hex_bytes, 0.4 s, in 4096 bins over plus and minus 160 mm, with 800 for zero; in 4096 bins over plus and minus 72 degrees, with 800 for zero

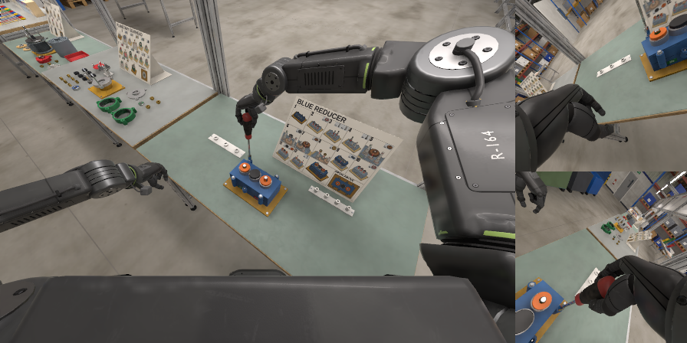R -34 393 463, 0 100 0, -85 0 53, 26, tips 11 19 105, 20 57 106, 5 58 105, -9 36 47, -18 35 42. L -322 509 296, 0 100 0, -17 0 -99, 10, tips 13 -24 105, 13 -56 106, 5 -37 62, -9 -34 55, -18 -33 50. Base. Head 0 56. Camera 1551, 0 83 56, 100 0 0

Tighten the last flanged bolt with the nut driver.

7F88088087FD7FA83FDD9800800800800800800800800800800800800800800800800800800800800800E16800800800800800800800800800800800800800800800800800800800800
